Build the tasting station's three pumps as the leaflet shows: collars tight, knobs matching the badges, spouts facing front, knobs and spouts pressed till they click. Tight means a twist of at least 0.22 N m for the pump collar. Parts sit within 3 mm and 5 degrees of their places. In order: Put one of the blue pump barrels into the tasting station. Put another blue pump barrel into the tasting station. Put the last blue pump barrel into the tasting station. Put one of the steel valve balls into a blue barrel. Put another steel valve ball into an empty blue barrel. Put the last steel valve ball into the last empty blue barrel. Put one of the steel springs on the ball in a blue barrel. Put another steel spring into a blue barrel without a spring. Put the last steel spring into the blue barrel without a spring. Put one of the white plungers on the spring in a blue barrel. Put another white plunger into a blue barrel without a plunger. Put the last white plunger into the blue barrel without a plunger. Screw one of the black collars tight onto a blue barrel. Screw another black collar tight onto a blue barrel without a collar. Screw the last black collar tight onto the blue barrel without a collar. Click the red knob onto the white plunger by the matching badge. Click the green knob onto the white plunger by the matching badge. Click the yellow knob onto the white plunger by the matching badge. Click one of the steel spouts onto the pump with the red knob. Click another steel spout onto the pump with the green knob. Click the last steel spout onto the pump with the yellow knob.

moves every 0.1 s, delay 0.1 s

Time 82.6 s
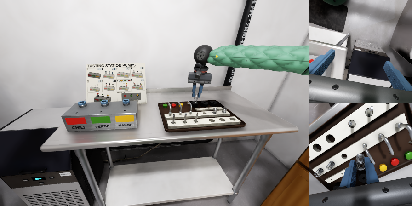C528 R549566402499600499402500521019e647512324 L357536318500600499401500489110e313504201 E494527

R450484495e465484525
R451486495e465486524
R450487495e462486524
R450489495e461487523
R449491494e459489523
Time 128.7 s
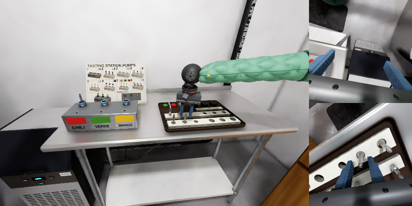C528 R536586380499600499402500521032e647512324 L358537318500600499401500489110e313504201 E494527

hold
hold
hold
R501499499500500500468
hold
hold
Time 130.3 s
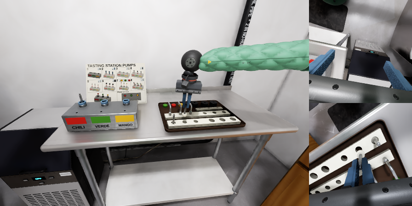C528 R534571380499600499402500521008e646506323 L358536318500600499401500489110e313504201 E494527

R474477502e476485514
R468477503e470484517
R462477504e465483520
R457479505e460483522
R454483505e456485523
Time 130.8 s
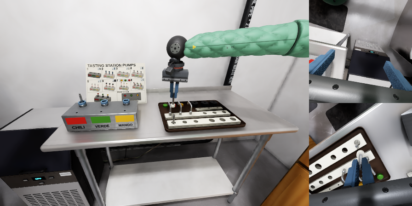C528 R516559382500600499402500521008e632497329 L358536318500600499401500489110e313504201 E494527

R452486505e455488522
R451488505e453489522
R452490504e452491521
R451492504e451493520
R450494505e449496519
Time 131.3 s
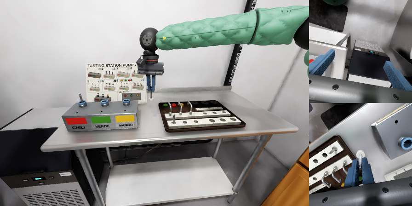C528 R489553385500600499402500521008e609489339 L358537318500600499401500489110e313503201 E494527

R450495505e448498518
R450496505e448500517
R450497505e447501515
R452499505e448503513
R453501504e448505512
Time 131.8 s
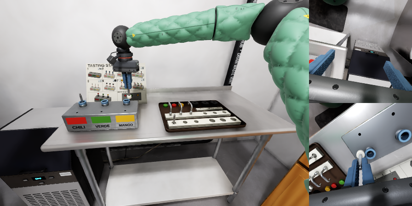C528 R461551389500600499402500521008e582486347 L358537318500600499401500489110e314503201 E494527

R457502504e452507511
R461502503e456509509
R466503503e460509507
R471503502
R477502501
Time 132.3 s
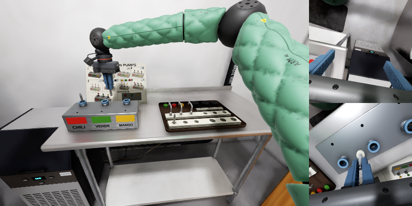C528 R438553391500600499402500521008e559488351 L359537318500600499401500489110e314503201 E494527

R482502501
R487501501
R492500500
R496499500
hold
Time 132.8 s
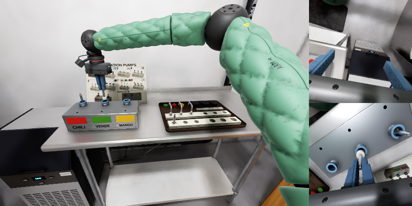C528 R429555392500600499402500521008e549490352 L359537318500600499401500489110e314503201 E494527

hold
hold
R501502499
R501505499
R502507499
R502508499
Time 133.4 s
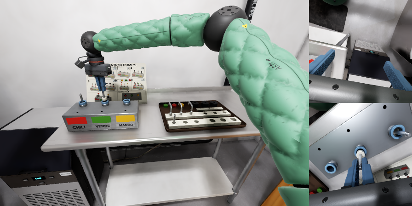C528 R429556392500600499402500521008e549491353 L359537318500600499401500489110e314503201 E494527

R502511499e492508504
R501513499e492508504
R501511499e493509504
R501508499
R502503499
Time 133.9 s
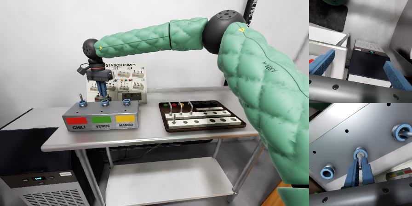C528 R429563392499600499402500521008e549493354 L359537318500600499401500489110e314503201 E494527

hold
hold
hold
R501499499500500500524
hold
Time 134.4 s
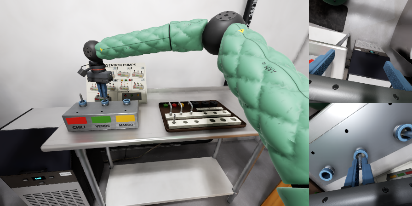C528 R430564392499600499402500521008e549493354 L359536318500600499401500489110e314503201 E494527

hold
hold
hold
hold
R501491499
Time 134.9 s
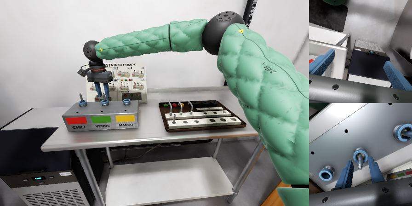C528 R430564392500600499402500521032e549493354 L359536318500600499401500489110e314503201 E494527

R501480499
R503475498
R506479498
R512487497
R518493496e509498499
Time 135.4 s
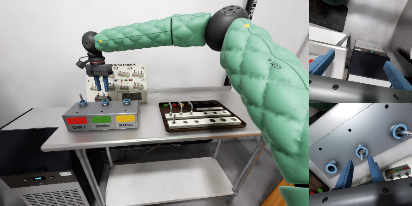C528 R431556392500600499402500521032e551491353 L359536318500600499401500489110e314503201 E494527

R525498495e517498499
R532501494e523501501
R539504493e530503501
R546507492e537505500
R550510491e541506498
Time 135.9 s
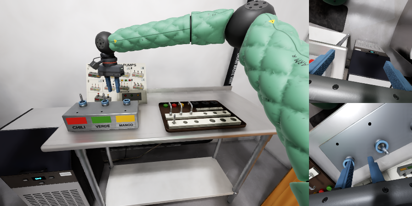C528 R450557389499600500402499521032e571488351 L359537318500600499401500489110e314503201 E494527

R552513491e543507497
R553514491e544508496
R552513491e542509494
R553514491e543511492
R553514491e544512491
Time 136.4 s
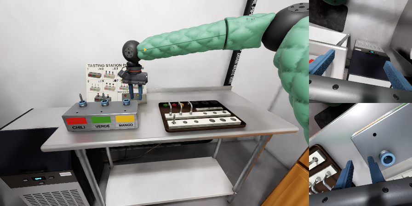C528 R476565385499600500402499521032e592490347 L358536318500600499401500489110e314503201 E494527

R552513492e542511489
R552514491e542513488
R549514491e539515488
R546512492e535514487
R540510493e530512487
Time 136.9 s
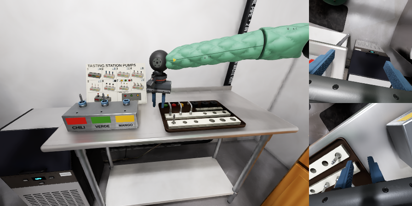C528 R503573381499600499402499521032e618496339 L358537318500600499401500489110e313504201 E494527

R534508494e525511489
R527506495e520510492
R522504495e515508494
R517503496e510506496
R512502497e506505498
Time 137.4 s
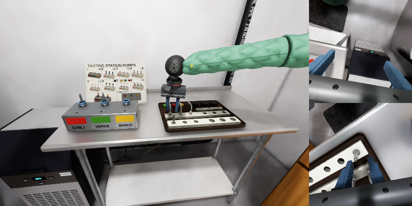C528 R519578378499600499402499521032e634502331 L358537318500600499401500489110e313504201 E494527

R508501498e502503500
hold
hold
hold
R501504500
R501510500
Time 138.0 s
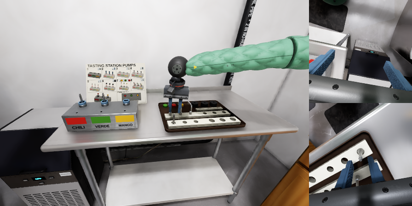C528 R521578378500600499402500521032e635502330 L358537318500600499401500489110e313504201 E494527

R502514500
R502514500
R501511499
R501508498
R501505499
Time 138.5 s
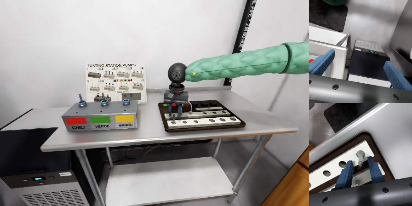C528 R521586378500600499402500521032e635506332 L358537318500600499401500489110e313504201 E494527

R501503499
R501501499
hold
hold
R501499499500500500468
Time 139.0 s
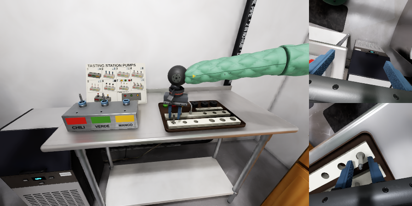C528 R521587378500600499402500521032e635507332 L358537318500600499401500489110e313504201 E494527

hold
hold
hold
R501497499
R501486499e497494499
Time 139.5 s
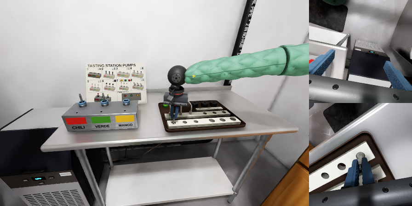C528 R521587378500600499402500521008e635507333 L358537318500600499401500489110e313504201 E494527

R501474499e497488496
R499472499
R496476500
R490479502
R484481504
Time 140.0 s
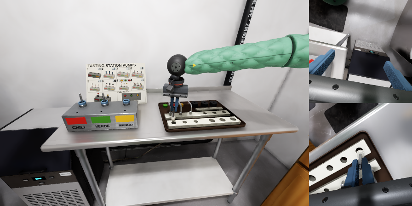C528 R519575379500600499402500521008e634502331 L358536318500600499401500489110e313504201 E494527

R476481507e475488512
R470479508e469487515
R464478509e463487518
R457478510e457486519
R453478511e453488520
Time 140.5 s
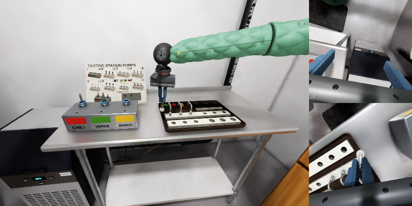C528 R503565383500600499402500521008e621495336 L358537318500600499401500489110e313504201 E494527

R453480511e452492519
R454481512e452493518
R454482512e451494516
R457485511501500501500e453496515
R463490509e458500513
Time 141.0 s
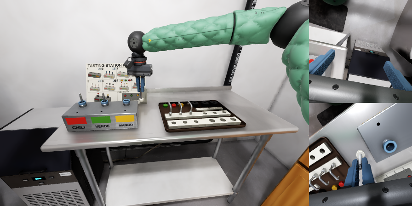C528 R476555390500600499402500521008e596488345 L358537318500600499401500489110e314503201 E494527

R468492507e462501511
R473495506e466503510
R479498505e472505509
R484501503e476506508
R489504502e482506507
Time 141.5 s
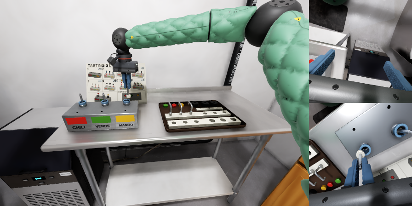C528 R460553394499600499402500521008e578487349 L358536318500600499401500489110e314503201 E494527

R494505501
R498503500
hold
hold
R502498499
hold
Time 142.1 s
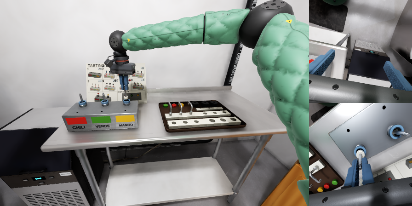C528 R458555395499600500402499521008e576488350 L358537318500600499401500489110e314503201 E494527

R502502499
R502505500
R502507500
R502508499
R502511498
R502514499
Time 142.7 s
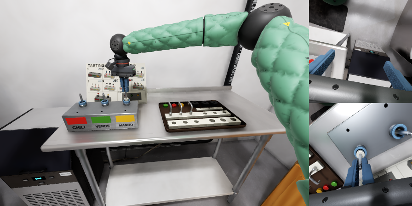C528 R458559395499600499402499521008e576490351 L358537318500600499401500489110e314503201 E494527

R501512499
R501508499
R501503499
hold
hold
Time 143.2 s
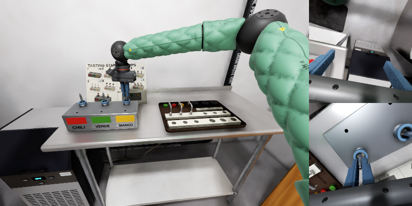C528 R458565395499600499402499521008e576493352 L358537318500600499401500489110e314503201 E494527

R501499499500500500540
R501499499500500500540
R501499499500500500540
R502499499500500500532
hold
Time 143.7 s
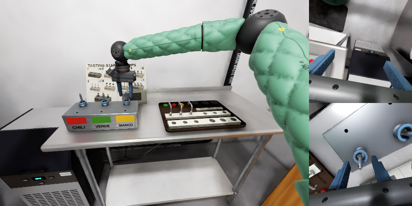C528 R458565395499600499402500521048e576493352 L358537318500600499401500489110e314503201 E494527

hold
R501491499e493499500
R501479499e493494498
R502474499e495495498
R506479500e497496498
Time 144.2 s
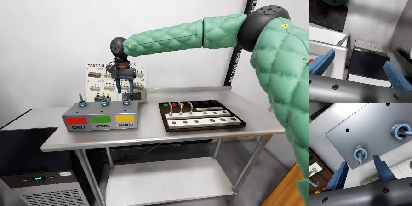C528 R458559395499600499402500521057e576491351 L358537318500600499401500489110e314503201 E494527

R512487503500499500500
R518492505500498500500
R524497507500497500500
R530500509500497500500
R537503511500496500500e523510500
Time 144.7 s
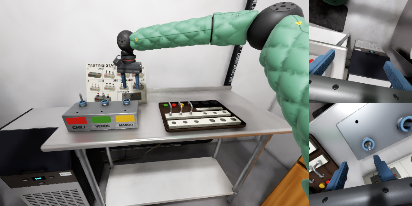C528 R467555398499600499402500518057e582489349 L358536318500600499401500489110e314503201 E494527

R543506514500495500500e527511499
R547508516500495500500e530514499
R550510516500494500500e531517499
R550512516500494500500e530518498
R550513516500494500500e528518497
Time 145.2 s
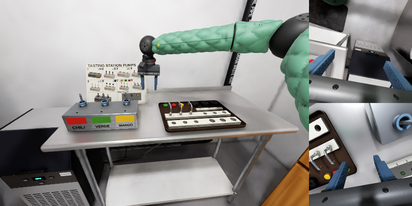C528 R491560407499600499400499508057e600495347 L358537318500600499401500489110e313503201 E494527

R550514517500493500500e527518497
R548514516500493500500e525518497
R550515517500493500500e525519496
R551517517500493499500e524520496
R549517516500494499500e522519496
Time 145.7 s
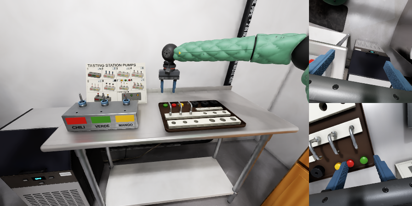C528 R521570418499600499400499493057e622506342 L358536318500600499401500489110e313504201 E494527

R548517516501494500500e521518495
R549518516501494500500e521519494
R548517515500494500500e518518495
R546518515500494500500e515517496
R541518514500494500500
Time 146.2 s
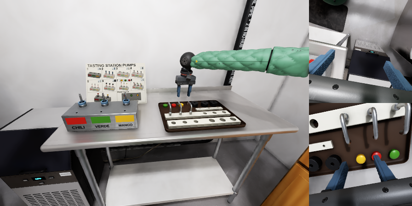C528 R545579426499600499402499482057e633514338 L358536318500600499401500489110e313504201 E494527

R537517512500495500500
R532514510501496500500
R527512508501496499500
R521509506500497499500e500505502
R516506505500498500500
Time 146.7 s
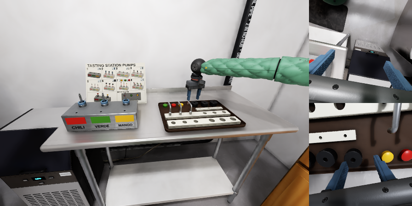C528 R562588433500600499404499473057e640521335 L358536318500600499401500489110e312504201 E494527

R510503503
R506502501500499500500
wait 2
R501499499
hold
R501502499
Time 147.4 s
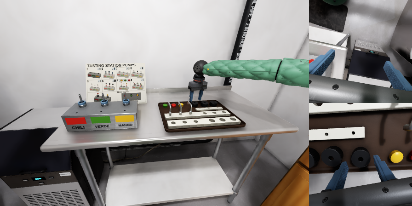C528 R566590434500600499404499472057e641522334 L358537318500600499401500489110e313504201 E494527

R501507499
R501511499
R501512499
R501511499
R501507499
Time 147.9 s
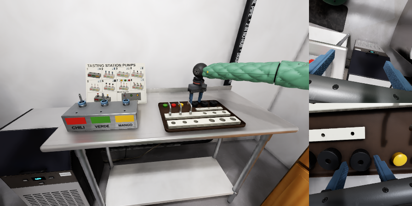C528 R566595434500600499404499472057e641524335 L358537318500600499401500489110e313504201 E494527

R501503499
hold
hold
R501499499500500500460
R501499499500500500460
R501499499500500500460
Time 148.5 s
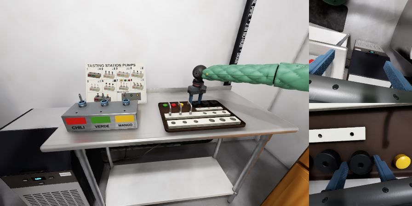C528 R566597434500600499404499472051e641525335 L358537318500600499401500489110e313504201 E494527

R501499499500500500460
R501499499500500500490
R501499499500500500490
R500494499500500500490
R498486498
R493480497
R487479495501499500500e490491505
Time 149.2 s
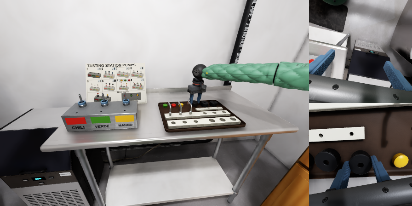C528 R565594434500600499404500472046e641524335 L358537318500600499401500489110e313504201 E494527

R481480493e488489506
R474478492500498501500e485490509
R468477491499497501500e481489511
R462476489500497500500
R457475487500497500500
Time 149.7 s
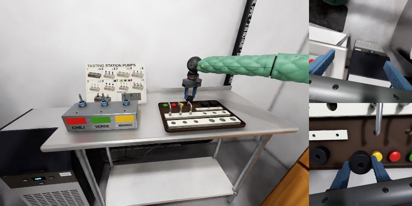C528 R553583431499600499405499469046e636518337 L358537318500600499401500489110e313504201 E494527

R455476486500497500500
R454477486500496500500e471488515
R453478486500496501500e469486514
R452479486500496501500e467486514
R452480485500495500500
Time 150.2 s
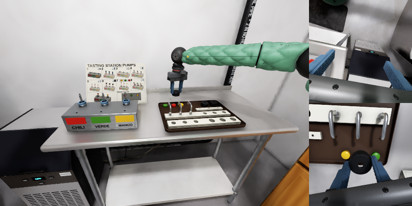C528 R527571424500600499407499462046e623510342 L358536318500600499401500489110e313504201 E494527

R451480485500495500500
R451481486500495501500e462491515
R451482486500495501500e461490514
R452483485500495500500e460491513
R452484485500495500500e458493513
